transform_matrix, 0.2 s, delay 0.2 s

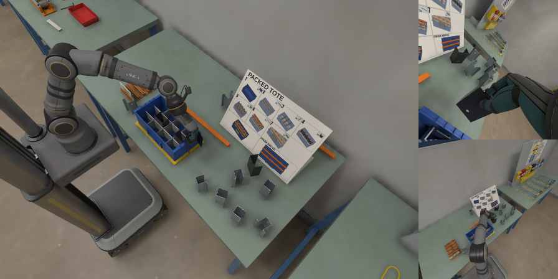R 391 -354 203, 0 0 -100, -8 -100 0, 0, tips 13 35 104, 17 46 105, 3 44 106. Base. Camera 78 -789 1031, 36 38 -85, 74 -68 0
matrix: 0.997 -0.077 0.001 0.391 -0.077 -0.997 0.002 -0.354 0.001 -0.002 -1.000 0.203; gripper: 0.000; thumb: 0.013 0.035 0.104; index: 0.017 0.046 0.105; middle: 0.003 0.044 0.106
base: 0.000 0.000 0.000

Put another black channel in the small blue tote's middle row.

matrix: 0.977 0.214 0.001 0.388 0.214 -0.977 0.001 -0.327 0.001 -0.001 -1.000 0.203; thumb: 0.013 0.050 0.098; index: 0.017 0.034 0.101; middle: 0.004 0.038 0.102
